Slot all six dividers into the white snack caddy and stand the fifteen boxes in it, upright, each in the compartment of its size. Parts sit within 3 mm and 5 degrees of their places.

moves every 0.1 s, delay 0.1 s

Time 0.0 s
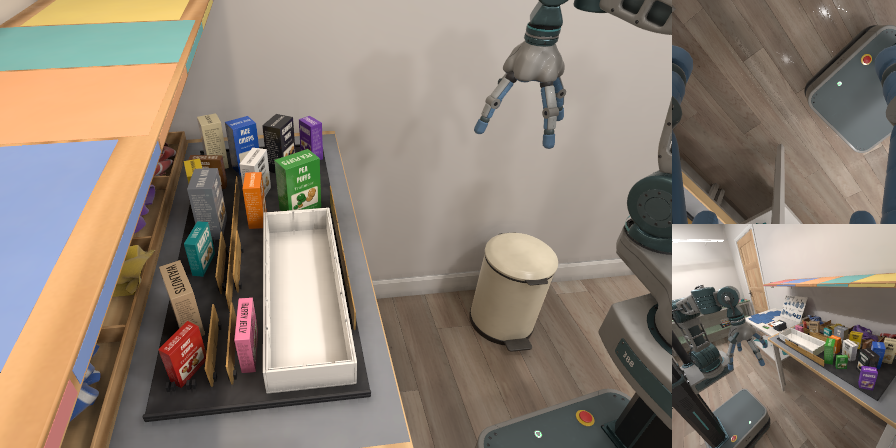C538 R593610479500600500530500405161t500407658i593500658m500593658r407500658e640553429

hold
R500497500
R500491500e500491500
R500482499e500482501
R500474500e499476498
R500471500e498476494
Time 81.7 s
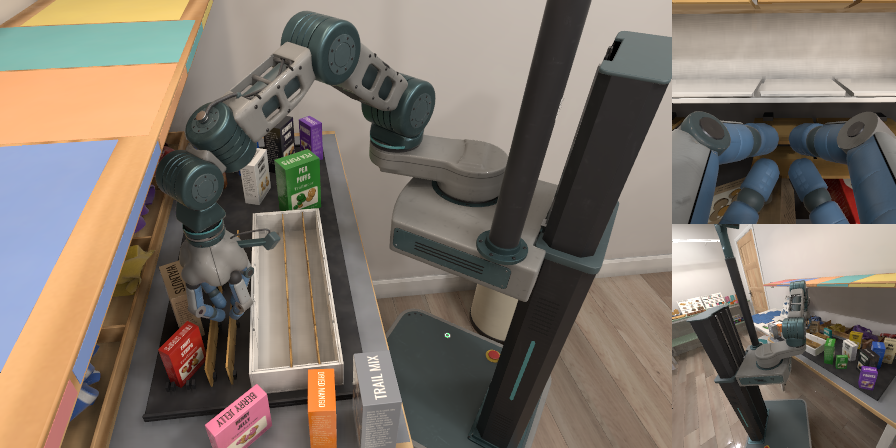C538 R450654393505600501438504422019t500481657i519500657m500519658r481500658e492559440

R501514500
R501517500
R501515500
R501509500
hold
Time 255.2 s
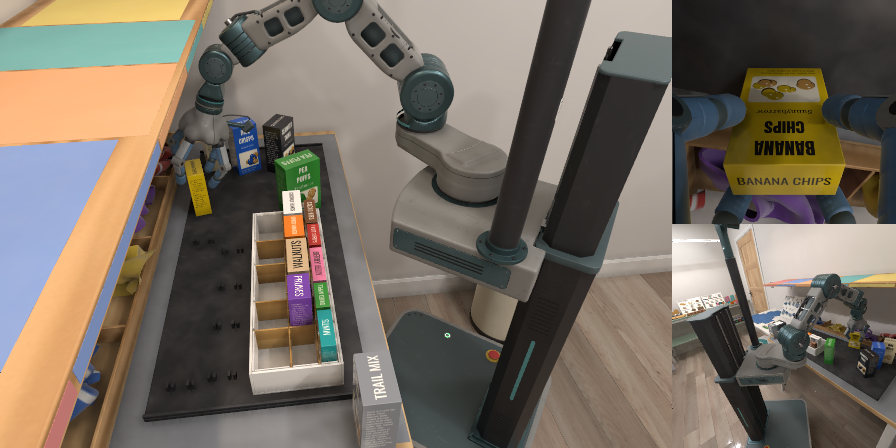C538 R415648492467594488462476411080t500450658i549500658m500549657r450500658e499552500

hold
Rt500505500r505500500
Rt500505500i494500500m500495500r505500500
Rt500505500i494500500m500495500r506500500
Rt500505500i494500500m500495500
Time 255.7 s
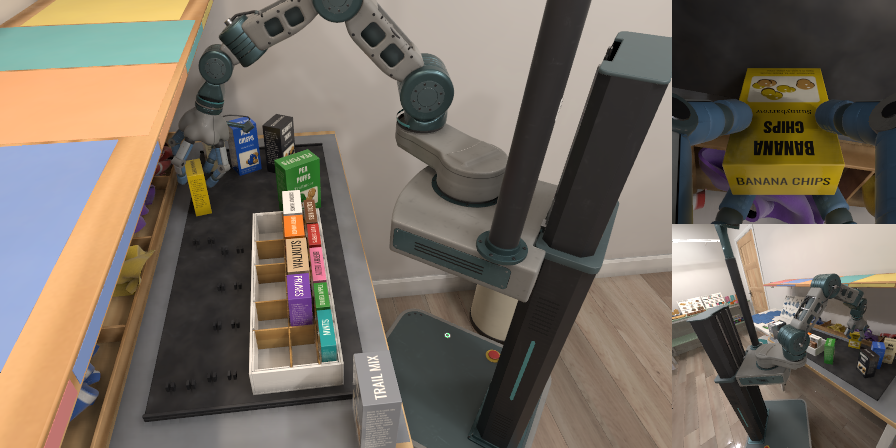C538 R415648492467594488462476411066t500458658i542500658m500543657r457500658e499552500

Rt500505500i499500500m500500501r506500500
Rt500504499i493500498m500495499r506500498
Rt500508497i485500495m500486496r514500496
Rt500513495i477500492m500477492r522500492
Rt500514495i478500492
Rt500512496
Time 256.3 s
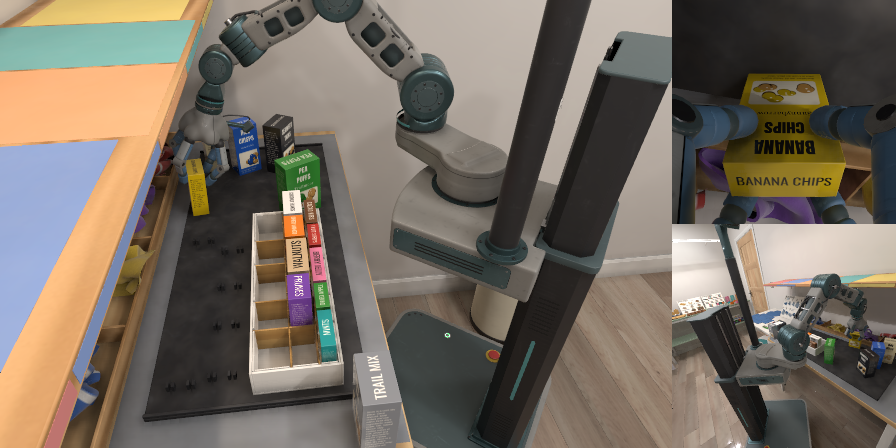C538 R415648492467594488462476411057t500462656i537500657m500538657r463500657e499552500

hold
hold
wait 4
R501494499501498500500
R504488496502495500500
R511482488505487501500
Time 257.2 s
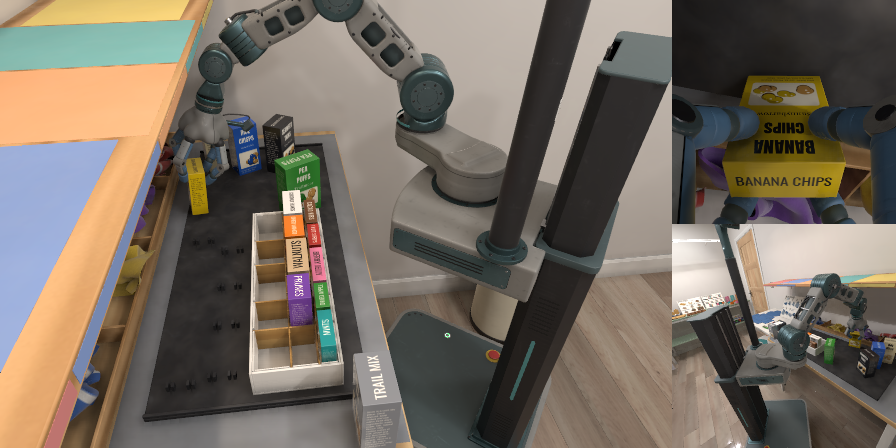C538 R415646491468594489465477409056t500463656i537500657m500538656r463500656e500551500

R519479478507479501500
R529479466509471501500
R535481457509467500500
R537482452509466499500
R536483450508466498500
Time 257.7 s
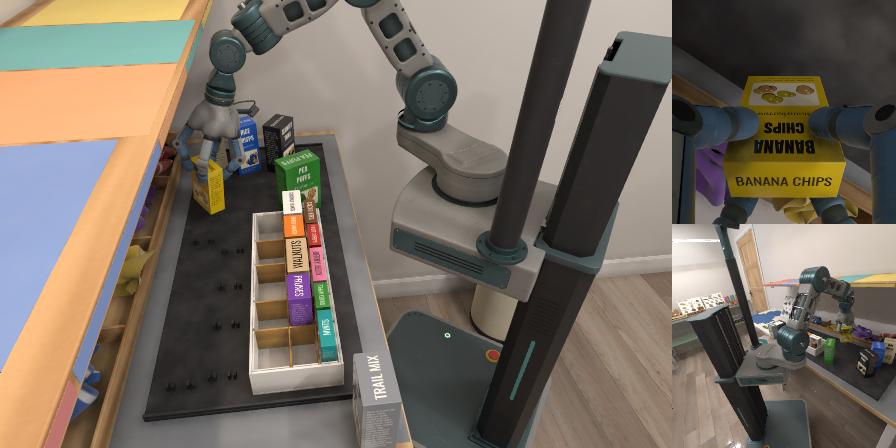C538 R428636476471595488507489401056t500463656i537500657m500538656r463500656e509544495

R533483448508466497500
R531483447507465497500
R529483446506465496500
R528483446506465496500
R526483446505465497500
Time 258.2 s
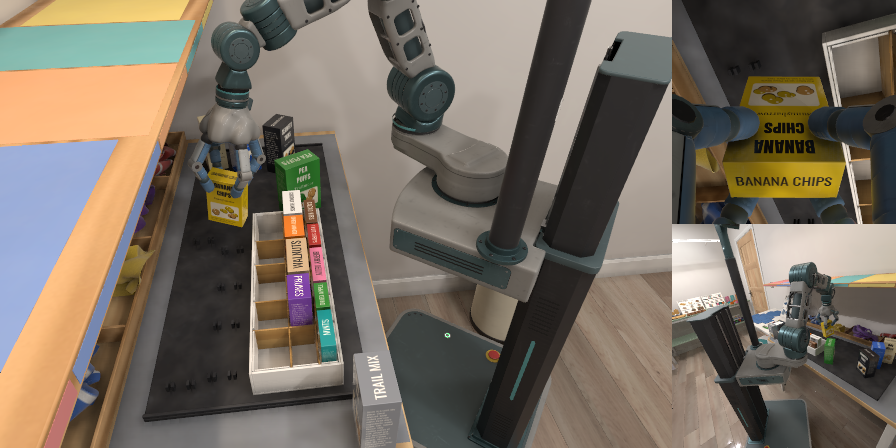C538 R446627446485598487569500427056t500463656i537500657m500538656r463500656e517539485

R525484445504465497500
R525485445503465498500
R524486444502465498500
R524486442501465498500
R523486442501465499500
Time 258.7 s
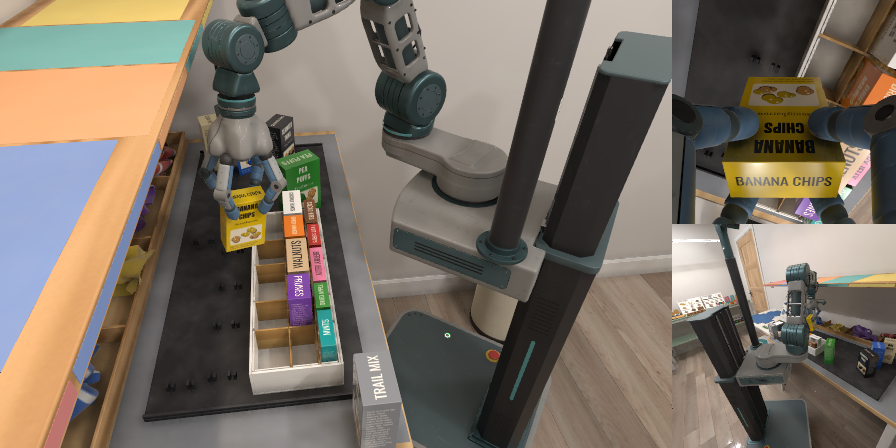C538 R458620420496599487597500476056t500463656i537500657m500537656r463500656e515539475

R523486441500465499500
R523486440499465499500e485511466
R523489440498466500500
R523493442498467499500
R522501449498470498500
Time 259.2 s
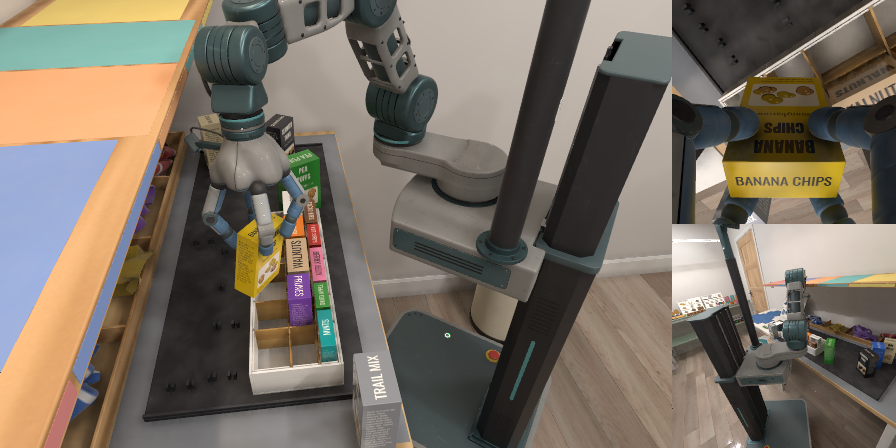C538 R472613386507599487590500544056t500463656i537500657m500537656r463500656e506544453

R520512459500474496500
R518524474503476493500
R517531484506478491500i480499493m501482494r517499494
R513531492507483491500i480499493m501482494r517499494
R509523498506489493500i480499493m501482494r517499494
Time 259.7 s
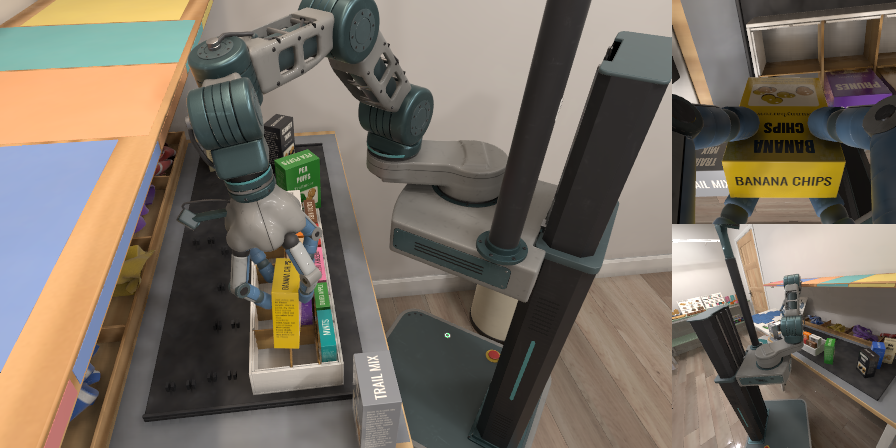C538 R481624373522598500563486576056t500463656i537500657m500537656r463500656e498551432

R504512501503495496500i480499493m501482494r517499494
Ri480499493m501482494r517499494
R500500500500500500500i480499493m501482494r517499494
R501499500i480499493m502482494r517499494
Ri480499493m502482494r517499494
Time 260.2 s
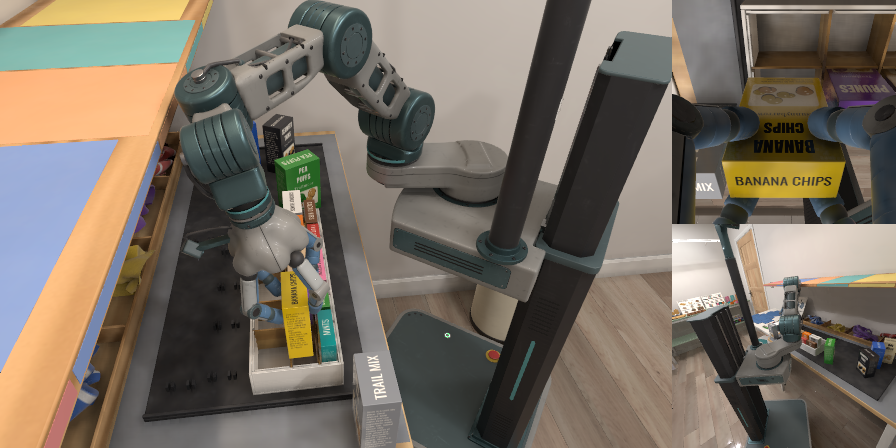C538 R482627373525597504559482579056t500463656i537500657m500537656r463500656e496553429

R501502502500500501500i480499493m502482494r517499494
R504507505i480499493m502482494r517499494
R505511506500500501500i480499493m502482494r517499494
R503513504500500501500i480499493m502482494r517499494
R501515502i480499493m502482494r517499495
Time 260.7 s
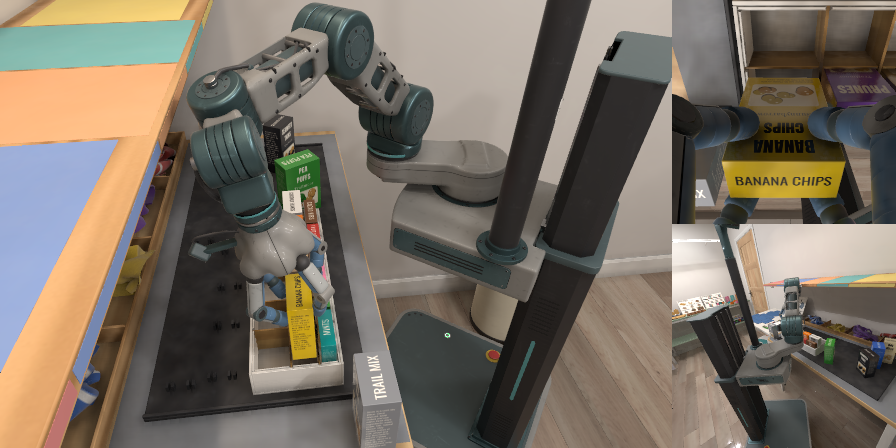C538 R484631375524597504559482579056t500463656i537500657m500537656r463500656e497554431

R501519501i480499493m502482494r517499495
R500522501i480499492m502482494r517499494
R500526500i480499493m502482494r517499494
R500525500i480499493m502482494r517499494
R500520500i480499493m502482494r517499494
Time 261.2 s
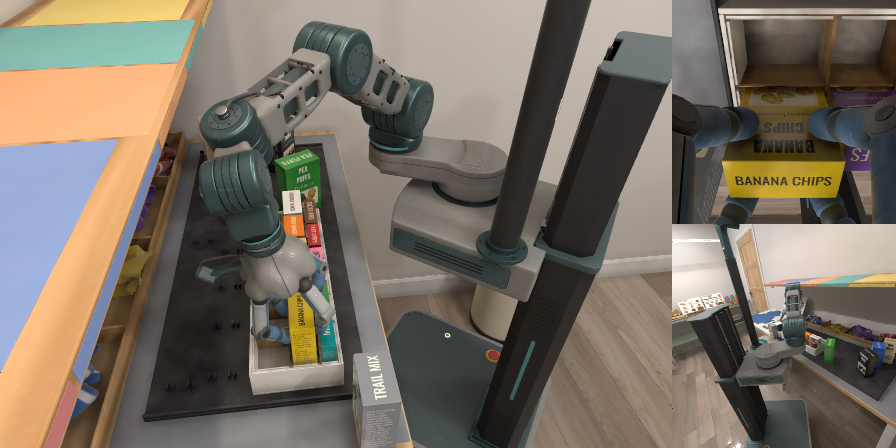C538 R484644375524597504559482579055t500463656i537500657m500537656r463500656e497563433

R500511500499500501500i480499492m502482494r517499494
Ri480499492m502483494r517499494
Ri480499492m502482494r517499494
Ri480499493m502482494r517499494
Ri480499493m502482494r517499494
Rt500508498i485499495m502487496r513499496
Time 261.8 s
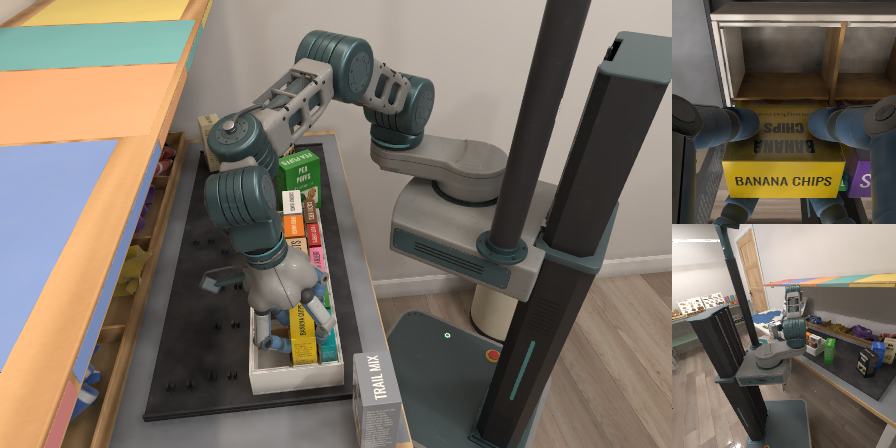C538 R484646375523597503559483579057t500462657i537500657m500538657r463500657e498564433

Rt500503500i495500499m501495499r504500499
Rt500499500i501500500m500501500r499500500
Rt500497500i503500500m500503500r497500500
Rt500495500i505500500m500505500r495500500
Rt500490500i511500500m500510500r490500500
Rt500489501i512500500m500511501r489500501
Rt500494501i508500500m500507501r493500501
Ri502500500m500502500
R499495500t500501500m500499500
